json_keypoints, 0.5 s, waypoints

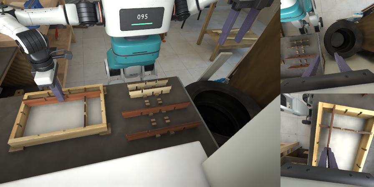R 342 -399 65, 0 0 -100, 100 -3 0, 5. L 403 271 298, 1 0 -100, -1 100 0, 63. Base. Camera 823 -205 576, -63 21 -75, 26 96 5
{"right": {"points": [342.3, -399.0, 185.2, 329.4, -399.0, 65.3, 354.7, -399.8, 65.2]}, "left": {"points": [402.6, 271.8, 418.4, 403.1, 312.7, 298.3, 403.5, 229.8, 298.6]}, "base": [0.0, 0.0, 0.000]}

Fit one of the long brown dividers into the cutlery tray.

{"right": {"points": [342.1, -399.3, 173.2, 331.9, -398.9, 53.2, 352.2, -399.7, 53.2]}, "left": {"points": [402.0, 271.7, 418.4, 402.8, 312.7, 298.2, 403.5, 229.8, 298.6]}, "base": [-0.1, 0.0, 0.000]}
